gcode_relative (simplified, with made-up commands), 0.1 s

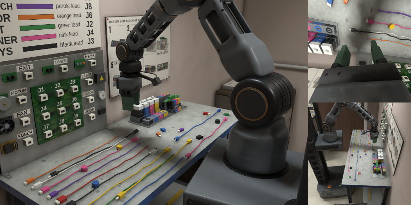R 506 -151 971, 0 -1 -100, -19 98 -1, 56. Base. Camera 4 690 1301, 42 -85 -32, -90 -44 0

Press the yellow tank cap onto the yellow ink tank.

G91 G1 X-3.8 Y25.2 Z-5.4 A0.1 B0.0 C-7.4 S55.7
